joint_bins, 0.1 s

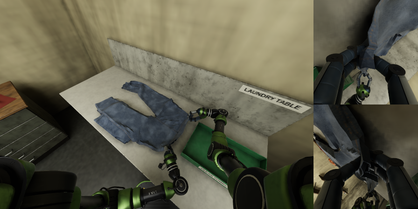R joints 28 29 54 -95 98 -79, 612 -277 56, 5 74 -67, -46 -57 -68, 0, tips 0 -7 145, 12 5 148, -12 5 147. L joints -78 -6 98 -89 -99 -65, 365 -82 57, 81 -2 -59, 50 56 66, 0, tips 0 5 145, 12 -7 147, -12 -7 148. Torso joints 620. Base. Head 0 49. Camera 110 -4 804, 66 0 -75, 0 -100 0

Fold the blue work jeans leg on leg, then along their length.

128 128 128 128 128 128 0 128 128 128 128 128 128 128 128 128 128 128 128 128 128 128 0 128 128 128 128 128 128 128 128 128 128 128 128 128 128 128
